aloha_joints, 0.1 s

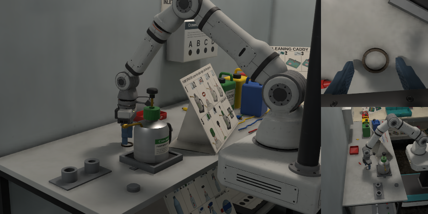R joints -8 48 96 0 36 -21, 623 79 789, 0 0 -100, -50 87 0, 66. Torso joints 480. Base. Camera -383 1139 1309, 60 -75 -26, -78 -63 2
[-0.142, 0.835, 1.684, -0.008, 0.621, -0.372, 0.60, 0.480, 0.000, 0.000, 0.000]

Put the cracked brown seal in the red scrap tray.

[-0.145, 0.857, 1.678, -0.008, 0.606, -0.369, 0.60, 0.480, 0.000, 0.000, 0.000]
